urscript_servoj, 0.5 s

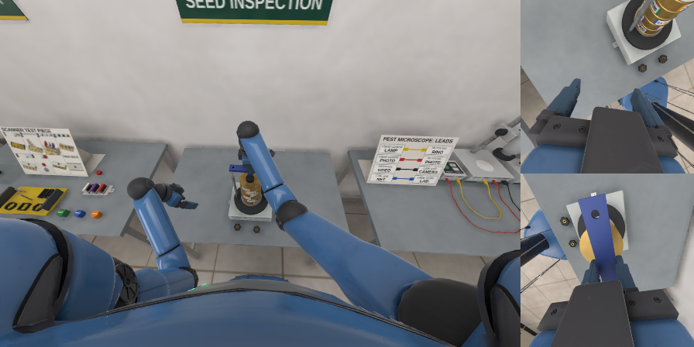R joints -31 41 73 -1 -112 -59, 580 76 1093, 4 0 -100, 100 -2 4, 32. L joints 33 2 118 25 -111 -60, 440 348 1035, 33 -26 -91, -61 -79 1, 94. Torso joints 804. Base. Camera 103 6 1720, 58 4 -81, 6 -100 0
servoj([-0.5361, 0.7175, 1.2775, -0.0241, -1.9593, -1.0238]) # right
rq_move(169) # right
servoj([0.5826, 0.0409, 2.0671, 0.4376, -1.9296, -1.0453]) # left
rq_move(0) # left
set_torso([0.804])
set_base([0.000, 0.000, 0.0000])

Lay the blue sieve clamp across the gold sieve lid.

servoj([-0.5509, 0.7250, 1.2422, 0.0027, -1.9656, -1.0322]) # right
rq_move(255) # right
servoj([0.5835, 0.0407, 2.0670, 0.4384, -1.9297, -1.0459]) # left
set_base([0.000, 0.000, 0.0001])
